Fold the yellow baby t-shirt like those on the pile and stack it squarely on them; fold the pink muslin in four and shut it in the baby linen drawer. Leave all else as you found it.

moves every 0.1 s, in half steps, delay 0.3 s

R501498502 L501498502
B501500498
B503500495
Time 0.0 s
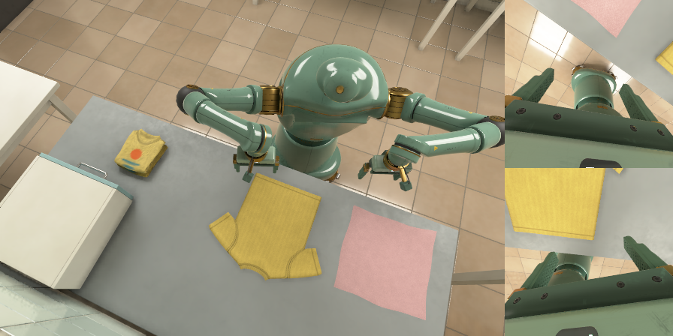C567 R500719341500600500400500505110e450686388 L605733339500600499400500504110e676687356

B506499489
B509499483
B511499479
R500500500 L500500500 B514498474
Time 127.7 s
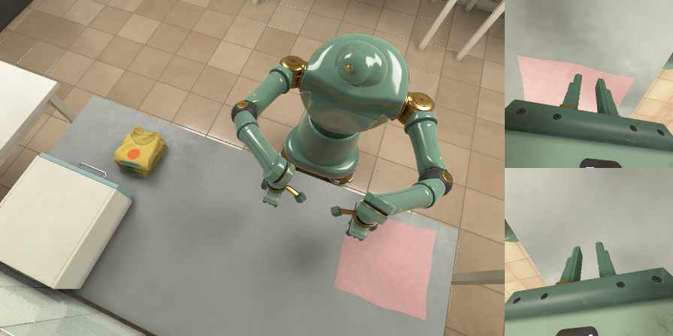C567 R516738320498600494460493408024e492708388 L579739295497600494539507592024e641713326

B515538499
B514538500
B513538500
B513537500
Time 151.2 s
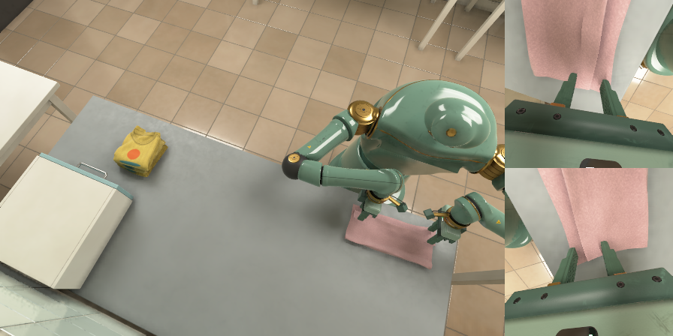C567 R595759313491597479462477410040e534724346 L653759293491597479538523589040e722717272

hold
hold
R504500499504500499504 L497498499502500499504
R507500497507500497511 L493498498507500497511
R509500494511500496500 L490500497511500496500
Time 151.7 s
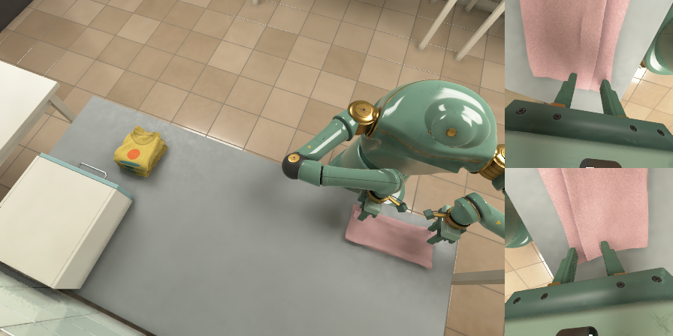C567 R595759313491597479462477410040e534724347 L653759293492598479538522590040e722717272

R509498494515500494508 L488500498513500495508
R510498494517500493500 L487500499515500494500
R510500494514500492500 L489500500517500493500
R509506494512500493500 L492504501515500494500
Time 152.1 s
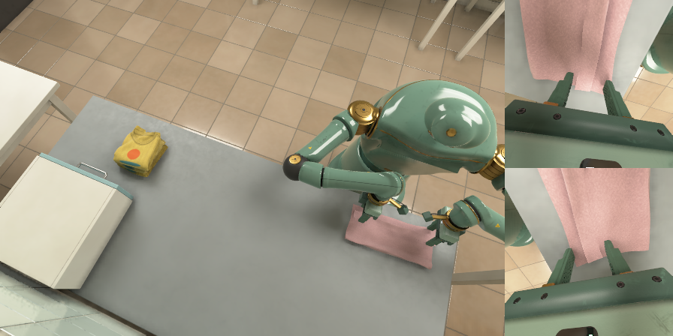C567 R596759312493598484462483409051e535724345 L652759292494599484539517591051e721717271

R505510496511500496500 L492508501511500496500
R503512497509500496500 L494512500507500497500
R504510499506500498500 L497512503506500498500
R506506504 L501506508
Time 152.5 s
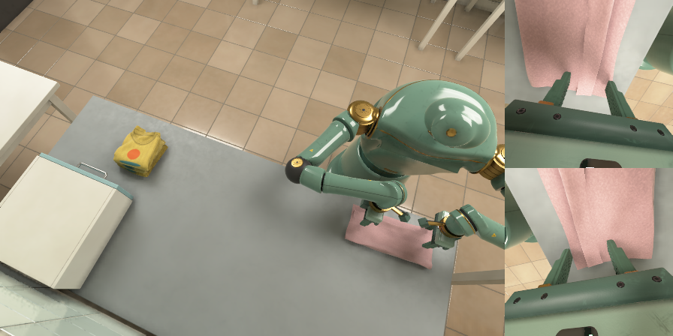C567 R598760311498600495461495408059e537726343 L649760292498600496539505592059e718718271

R506502510 L504500511
R505498513 L505498513
R503498514500500500503 L506500515500500500503
R506500515 L506500515e500506500
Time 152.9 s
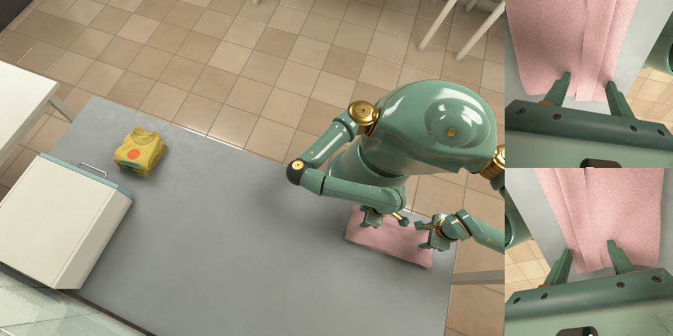C567 R599762310500600500461500408059e538727342 L648762292500600500539500592059e717720270

R506500515502500499495 L505498513
R505498513 L505498513500500500495
R505498513 L506498515502500499494
R506498515 L506498515
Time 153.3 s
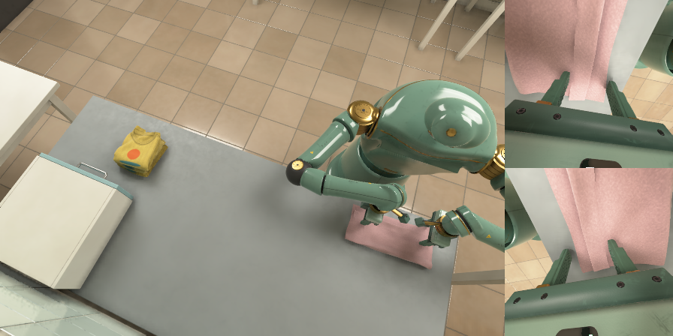C567 R600762313500600500461500408062e538728342 L650762295500600500539500592062e717720271

R506498515 L505498513
R506500515 L505500513
R506500515500500500493 L506500515500500500493
R505498513 L506498515
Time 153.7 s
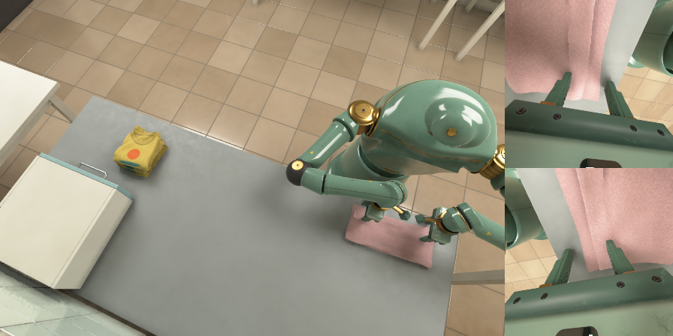C567 R601762316500600501461501408057e538728342 L651762298501600501539499592056e717719271

R505498513502500499493 L505498513500500500494
R506500515 L505500513
R506500515500500500494 L505500513502500499493
R505498513 L506498515
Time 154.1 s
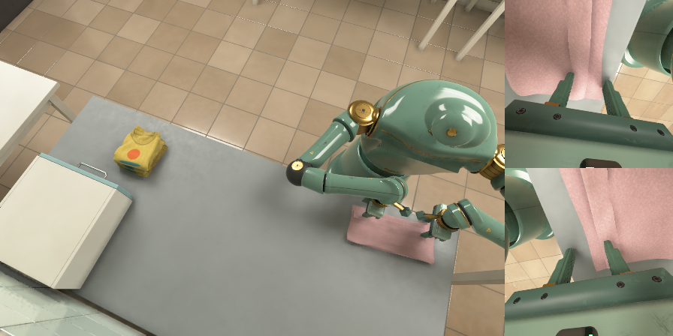C567 R602762318500600500461500408050e538729342 L652762301501600501539499592049e717719271

R505498513500500500494 L506498515500500500494
R505498513502500499500 L505498513
R505498513 L505498513
hold
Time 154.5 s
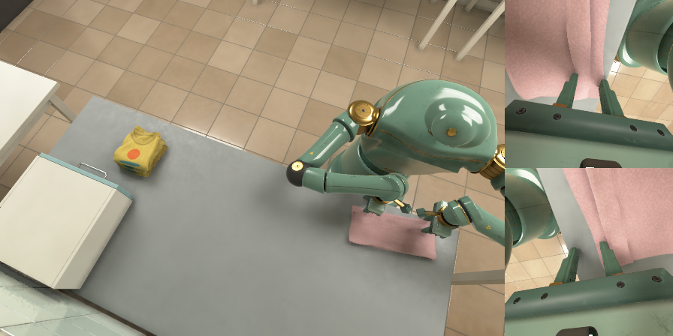C567 R603762321500600501461501408037e538729342 L653762303501600501539498592036e717718271

R501500504
hold
hold
hold
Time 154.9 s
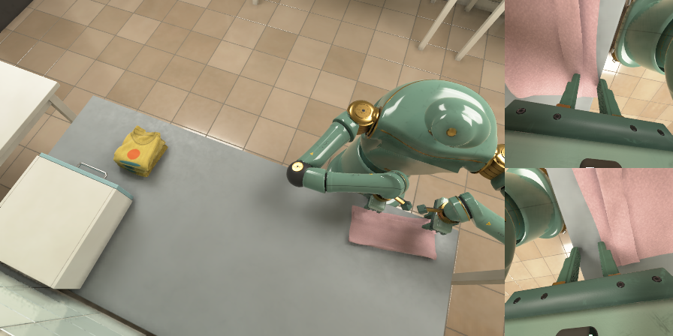C567 R604762323501600502461502408031e539730342 L654762306501600501539499592030e717717271

hold
R500490500500500500503 L500494500500500500503
R499482498498500501496 L502486499500500500497
R498478494 L500480496
R496478491498500501497 L498478494498500501497
R494480485 L496480491
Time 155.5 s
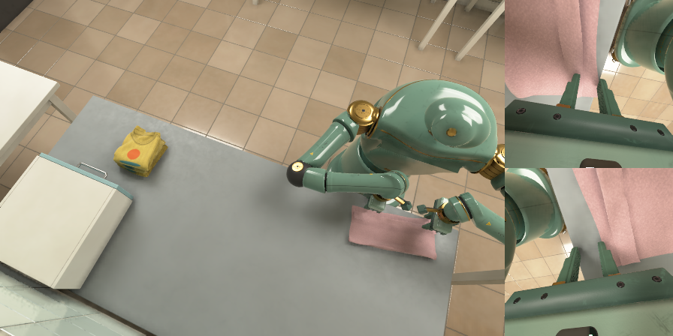C567 R604761323501600502461502408031e539729342 L654761305501600501539499592033e717717271

R493484481498500501497 L497482488498500501497
R490488474 L494486481
R487490467500500500497 L492490473500500500497
R484492461 L489492468e499510498
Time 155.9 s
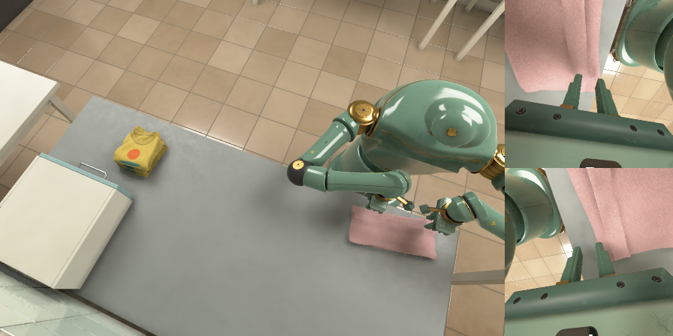C567 R603757321501600500461501408024e539726342 L653757304501600500539499592024e718714271

R483494457498500501497 L488494464500500500497
R483496457 L488496464
R484498459498500501497 L489498466498500501497
R485500463 L489500468
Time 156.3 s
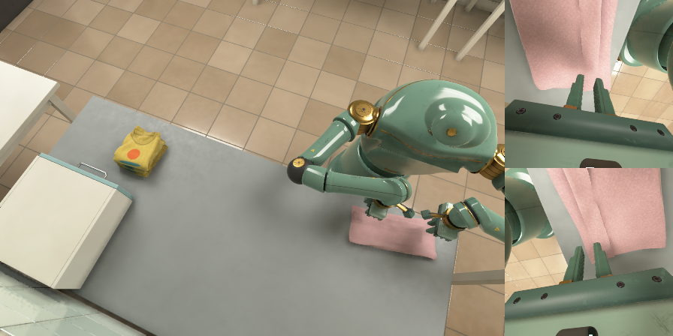C567 R601755314501600501461501408018e538723342 L652755298500600500539499592018e718714271

R487502467 L489502472
R489504472 L490504476
R490504474 L491504478500500500497
R491504478 L494504481500500500506
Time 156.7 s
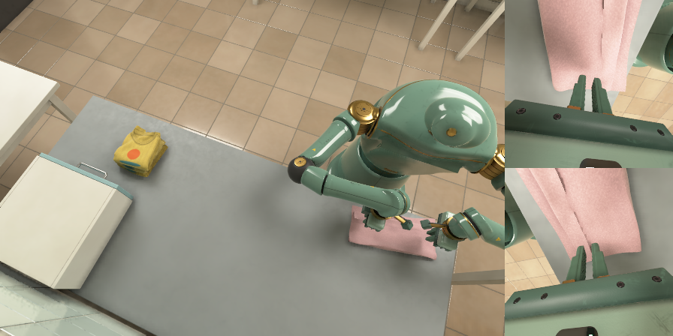C567 R597755305500600500461500408012e539721342 L649755291500600500539500592012e718715271

R493504483500500500503 L495504487
L498502494
R499500498500500500495
hold
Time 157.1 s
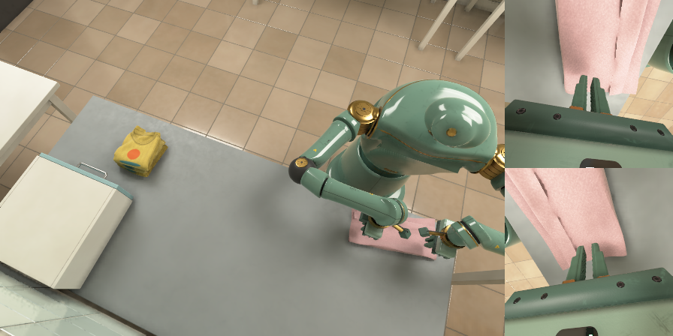C567 R594756299500600500461500408012e539721341 L647756285500600501539499592008e717717271

hold
hold
hold
R500504500 L500504500
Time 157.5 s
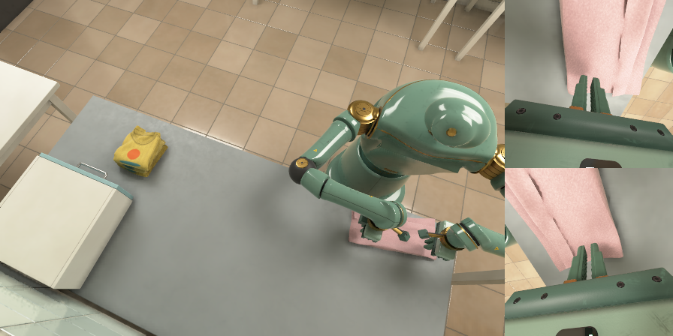C567 R594756298500600500461501408009e540721341 L647756285500600500539500592008e717717271

R499508498 L500510500
R499514496 L500514500
R499516496 L500516500
R499518496 L500518500
R499518496 L500518500
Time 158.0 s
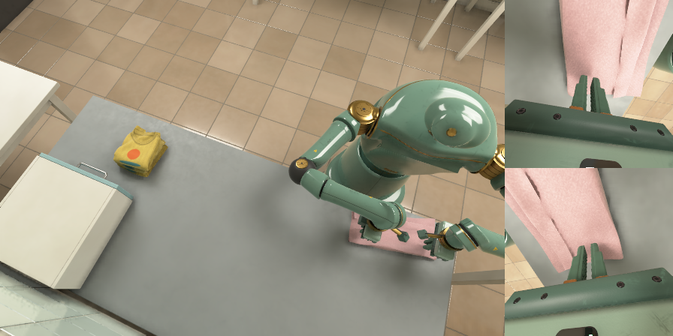C567 R594758298500600500461500408009e540721341 L647758284500600500539500592008e717718271

R500516496 L500516500
R499512496 L500512500
hold
R501502502
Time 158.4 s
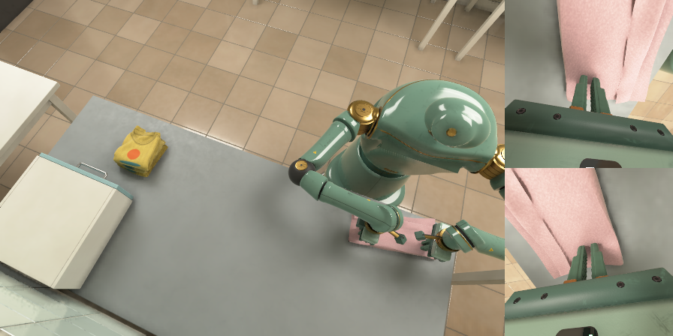C567 R593762297500600501461501408009e540724341 L646762284500600500539500592008e717721270

R502502506 L501504504
R504502509 L503504507
R505502513 L504502509500500500500
R507502517 L504502511
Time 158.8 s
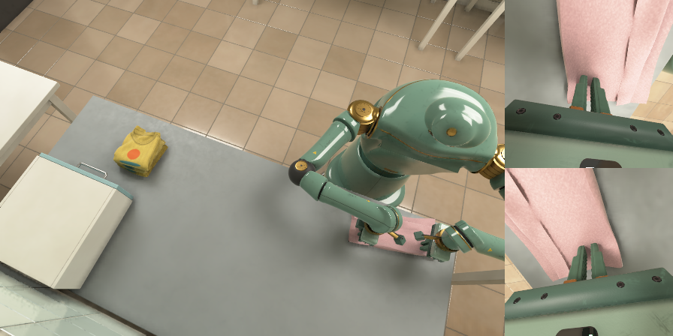C567 R593763296500600500461500408009e540725341 L646762284500600500539500592008e717722270

R507502519 L506502515
R509502522 L509502516
R510502524 L509502516e502508499
R508502525 L507502517
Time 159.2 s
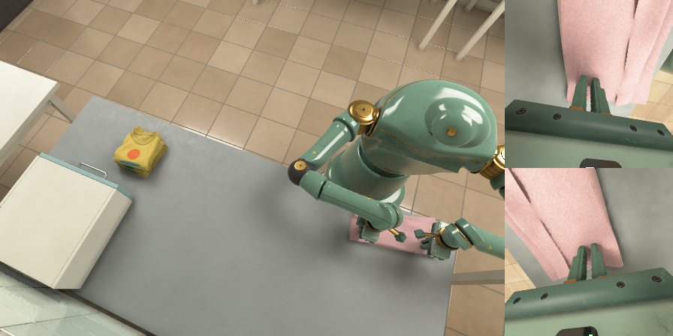C567 R594763299500600500461500408009e539725341 L647762286500600500539500592008e717722270

R508502525 L507502519
R509500529 L508502520
R512500530 L508502520
R511502528 L508502520
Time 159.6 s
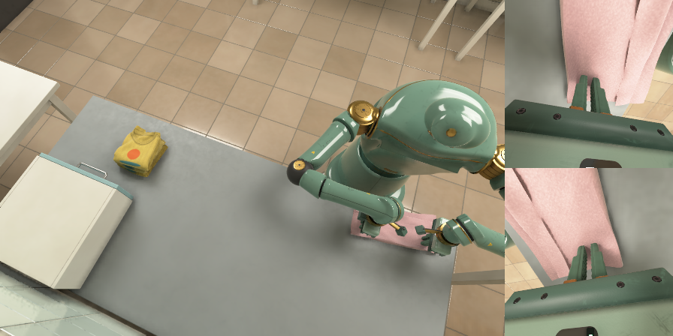C567 R596763303500600500461500408009e538726342 L648762289500600500539500592008e718722270

R511502528 L510502520
R511500528 L510502520
R511500528 L508502520
R511502528 L508502520
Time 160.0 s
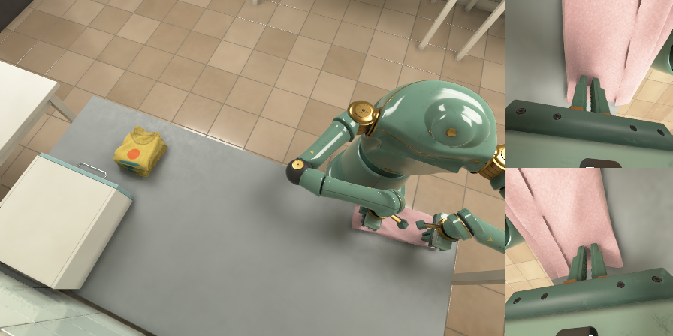C567 R598763309500600500461500408009e538727342 L650762293500600500539500592008e718721270

R510500526 L508502520
R510500526 L509502518
R510502524 L509502516
R507500523 L507502517
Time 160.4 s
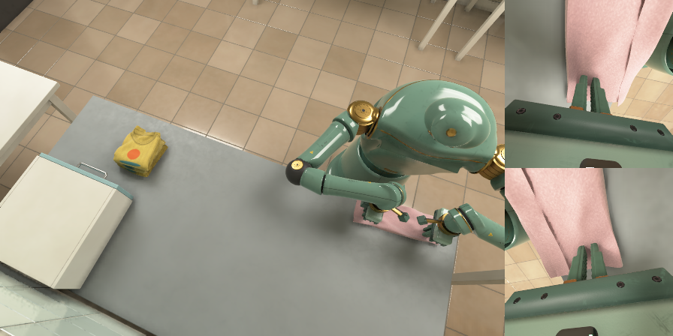C567 R601763314500600500461500408009e538728343 L652762297500600500539500592008e719720271

R506500519 L506502515
R507502517 L505502513
R508500514 L504502511
R505500513500500500500 L504502509
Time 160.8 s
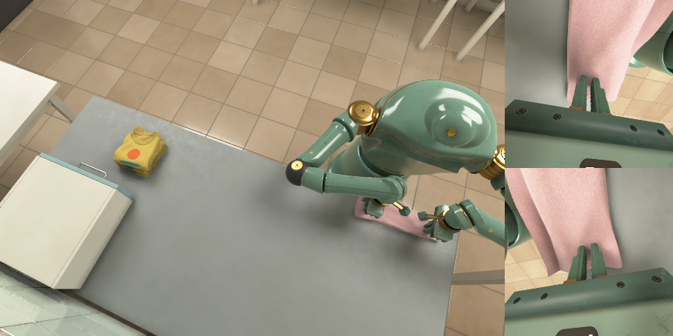C567 R602763319500600500461500408009e538729343 L653762300500600500539500592008e719720271

hold
hold
L503502503
hold
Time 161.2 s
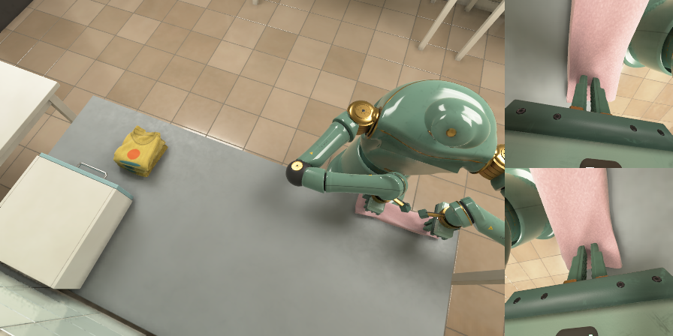C567 R603763322500600500461500408009e538729342 L654762301500600500539500592008e719719271

L501502502
hold
hold
hold
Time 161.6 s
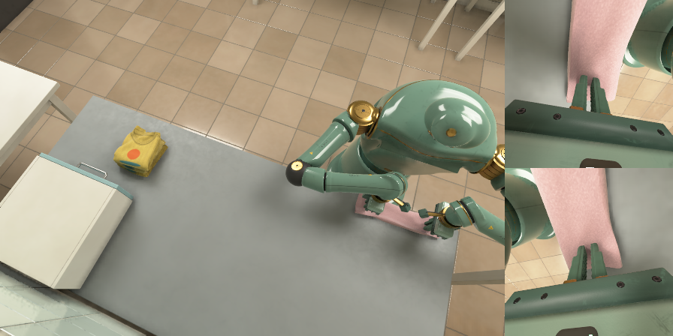C567 R603763322500600500461500408009e538729342 L654762302500600500539500592008e719719271

hold
hold
hold
hold
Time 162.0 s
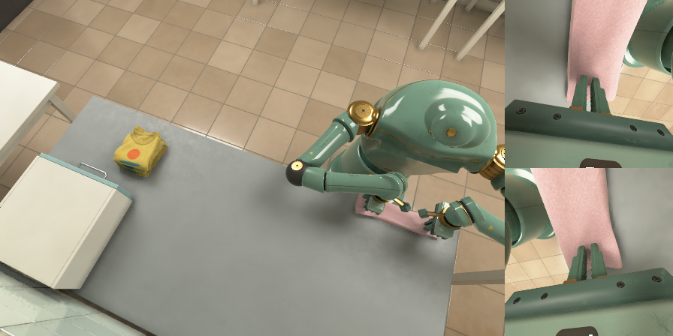C567 R603763322500600500461500408009e538729342 L654762302500600500539500592008e719719271

hold
hold
hold
hold
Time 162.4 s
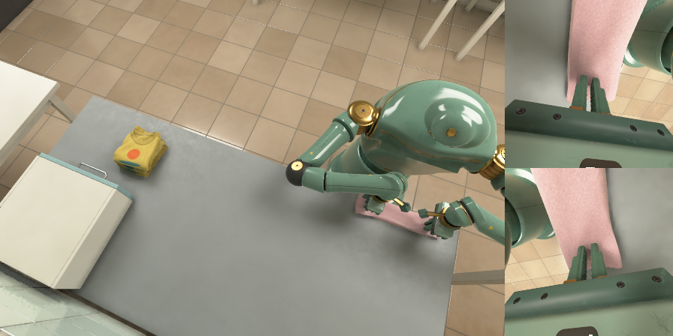C567 R603763322500600500461500408009e538729342 L654762302500600500539500592008e719719271

hold
hold
hold
hold
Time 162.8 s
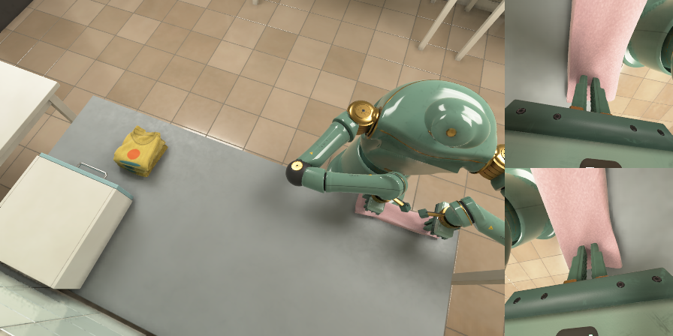C567 R603763322500600500461500408009e538729342 L654762302500600500539500592008e719719271

hold
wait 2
R499500496 L499502498
R497500493 L497502493
R496502489 L496502489
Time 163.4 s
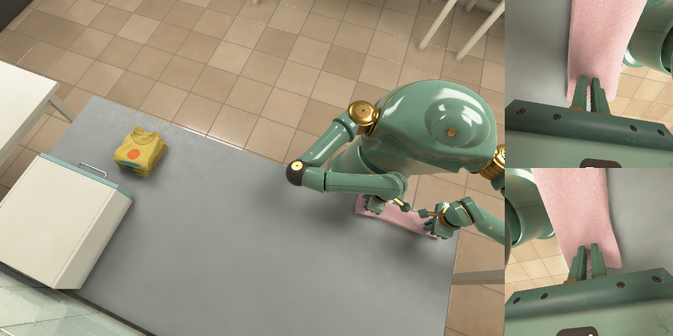C567 R603763322500600500461500408009e538729342 L654762302500600500539500592008e719719271

R495502487 L495502487
R493500483 L493502483
R493500481 L493502481
R492502480 L492502480
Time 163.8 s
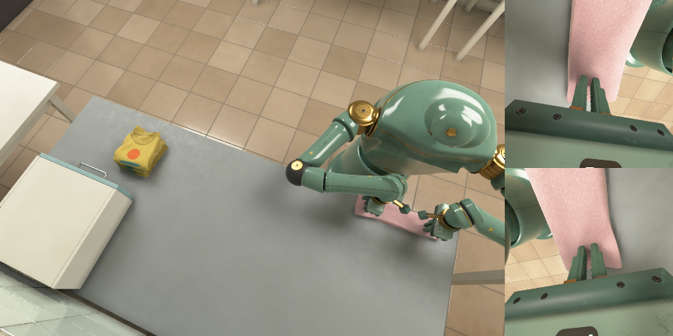C567 R602763320500600500461500408009e538729343 L653762300500600500539500592008e719719271

R492502480 L492502480
R491500478 L490502476
R490500476 L492502475
R490502474 L492502473e496514500
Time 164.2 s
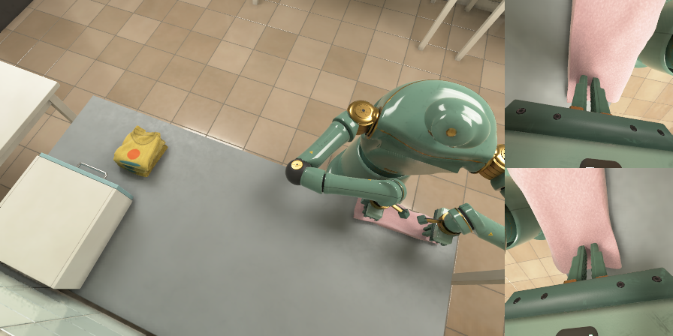C567 R601763316500600500461500408009e537728343 L652762296500600500539500592008e719720271

R490502474 L490504474
R490502474 L487504473
R490502474 L489502472
R491502471 L489502472
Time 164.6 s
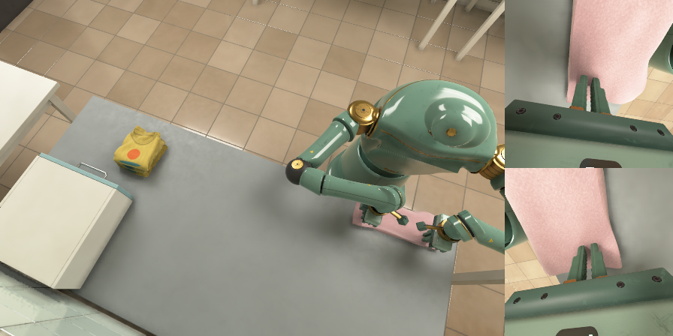C567 R599763311500600500461500408009e537727343 L650762291500600500539500592008e719721271

R491502471 L489504472
R490502474 L489504472
R490502474 L489504472
R489502472 L489504472
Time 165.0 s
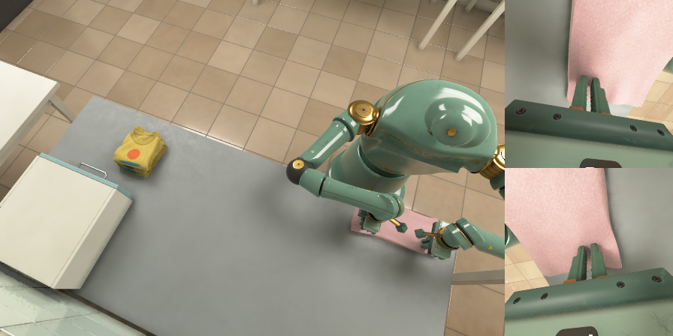C567 R596763304500600500461500408009e538726342 L647762284500600500539500592008e717723270

R489502472 L489504472
R490502474 L490504474
R490502476 L490504474
R491502478 L490504476
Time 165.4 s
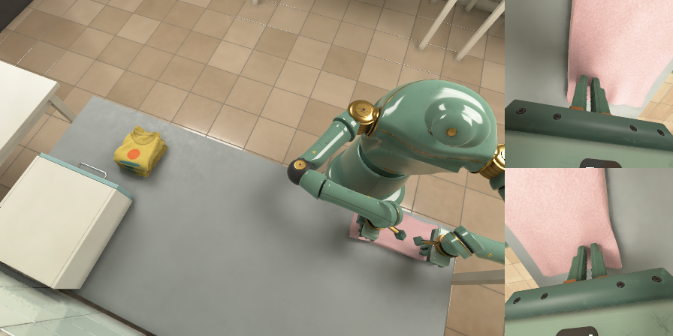C567 R594763299500600500461500408009e539725341 L645762279500600500539500592008e716723270

R491502478 L490504476
R492502480 L493504477
R492502480 L492504480
R493502481 L493504483
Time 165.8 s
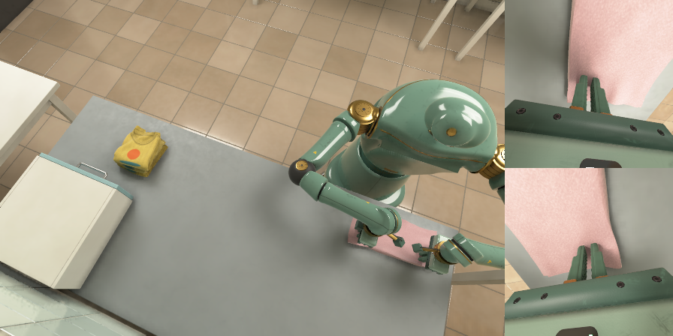C567 R592763294500600500461500408009e540724340 L643762274500600500539500592008e714724270

R494502485 L494504485
R496502489 L495504487
R496502491 L496504489e493512498
R500502494 L497504493
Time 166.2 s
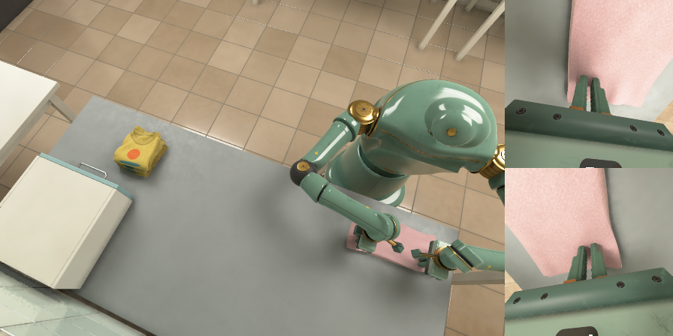C567 R590763290500600500461500408009e541724339 L641762270500600500539500592008e713724270

hold
R500502500
hold
R500500500 L500502500
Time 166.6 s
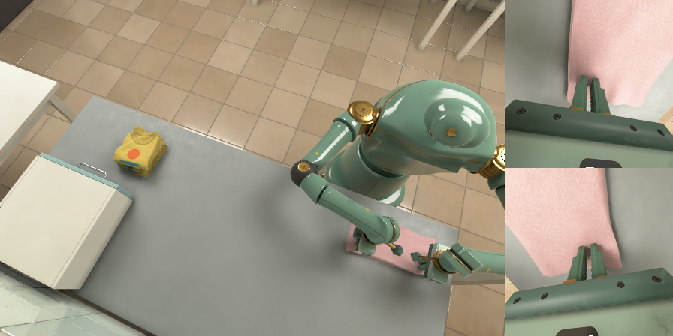C567 R590763288500600500461500408009e541723339 L640762268500600500539500592008e712725270

R500494500 L500496500
R501484502 L501486502
R501472504 L501474504
R502466506500500500505 L501466504500500500505
R502464506 L503464503
R500462506 L503462503
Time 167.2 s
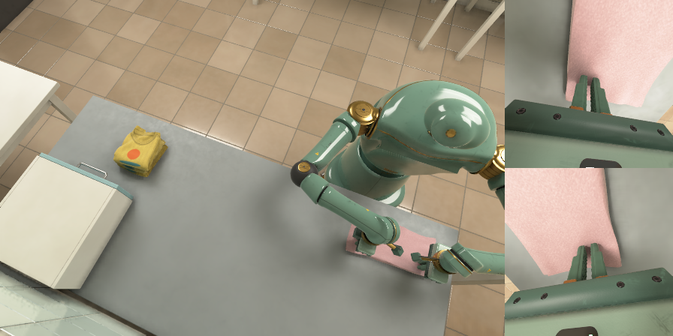C567 R590761288500600500461500408009e541722339 L640761268500600500539500592008e712724270

R497458510 L507460506
R496458512 L507458508500500500503
R495460515 L507458508
R495462515500500500505 L508460510
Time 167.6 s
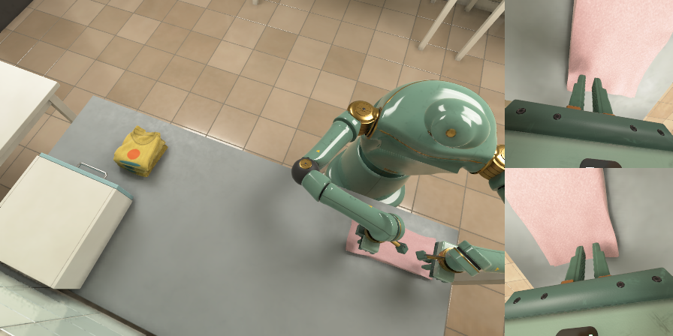C567 R590754289500600500461500408014e542717339 L641754269500600500539500592013e712718270

R494464517 L508464510
R494468517500500500504 L510468509500500500504
R493474516 L507474508
R496480512 L507480508
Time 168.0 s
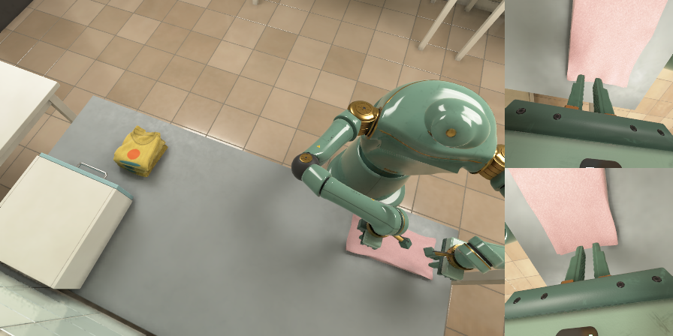C567 R589744292500600500461500408019e540711342 L643744271500600500539500592016e713710271

L504488505
hold
hold
hold
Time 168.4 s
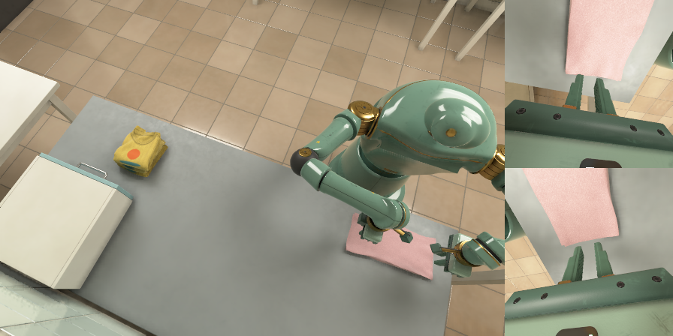C567 R588740295501600500461500408020e540708343 L644740272500600500539500592020e714706272

R501496502500500500505 L514498497500500500505
R501492502499500498513 L527494493500500500504
R503490501499500496500 L541492490e542494507
R502490499498500494511 L549492489500500500503e549492511
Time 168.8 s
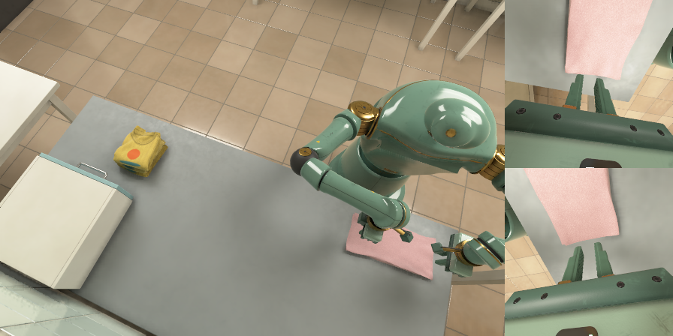C567 R588740295501600500461500408020e540708343 L644739272500600500539500592020e714706272

R502490499496500495500 L559490485
R502488499496500495511 L564488483500500500503
R502486499498500494500 L568488482e564494520
R502484499497500493512 L572488480500500500503e562486525
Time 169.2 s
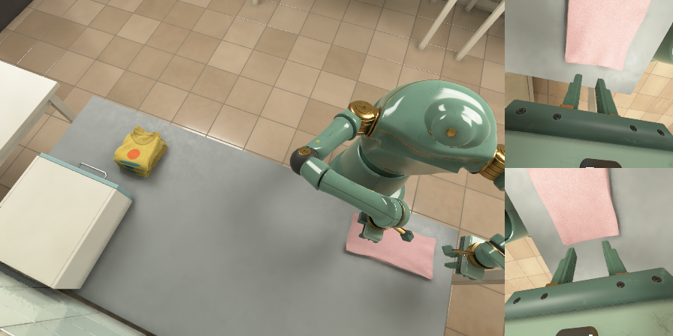C567 R588738295503600499461501408044e539708344 L652738270500600500539500592027e722705274

R503484501497500493500 L572488480e562490527
R503486501497500493510 L570486481500500500503e558492526
R502488499497500493500 L568488482e551490531
R502486499497500493508 L566488482e549492530
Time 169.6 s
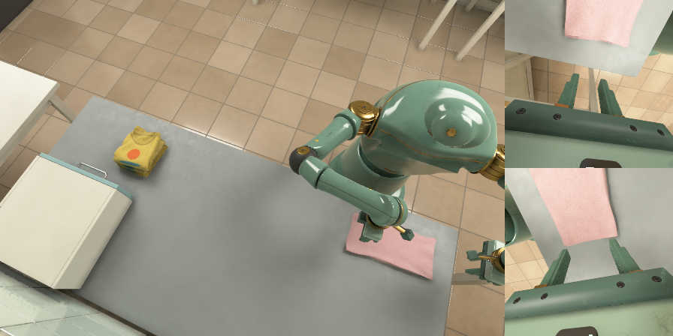C567 R588735294507600497461500408067e539708344 L666736266500600500539500592033e735704278

R502488499498500494500 L561490485e541496527
R502488499499500496505 L552490486500500500504e534492525
R503490501499500496500 L543492489e526490522
R503494501499500496500 L534494493e518488519
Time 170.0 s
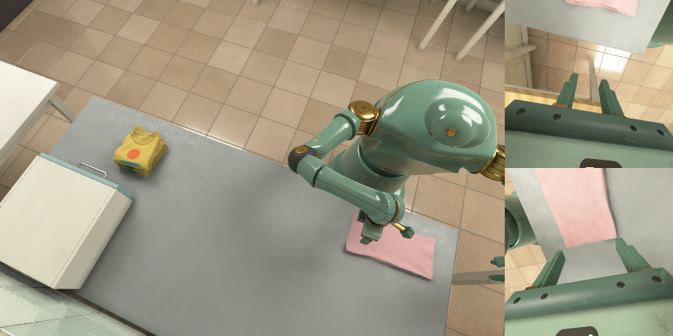C567 R588733294513599495461500408085e538709345 L681734261499600500539500592036e747702284

R500498500 L520496496
hold
hold
hold
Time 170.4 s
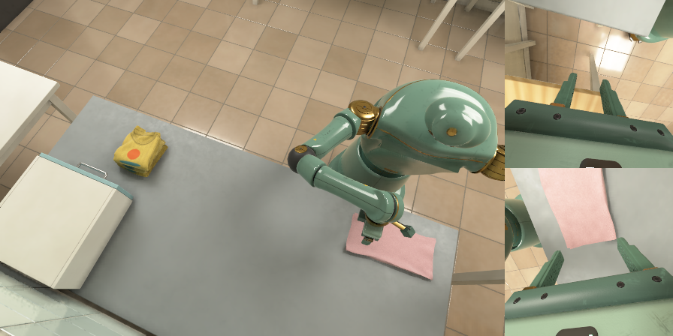C567 R589731294516599494461500408090e538709345 L691732259499600500539500592040e753701290

hold
L500500500 B500498500
B500494500
B500489500
